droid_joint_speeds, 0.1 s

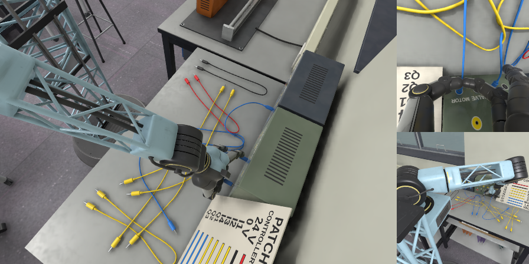R joints 55 89 49 78 -72 26 -73, 829 -269 58, 37 18 -91, 3 98 20, 0, tips 0 -11 159, 30 95 176, 0 7 161, -30 94 176. Torso joints 859. Camera 811 -469 712, -15 44 -89, 93 37 3

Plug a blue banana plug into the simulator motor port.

[-0.04, 0.04, 0.04, -0.10, 0.04, 0.05, -0.06, 1.00, 0.000, 0.000, 0.000, 0.000, 0.000, 0.000, 0.000, 0.000, 0.000, 0.000, 0.000, 0.000, 0.000]
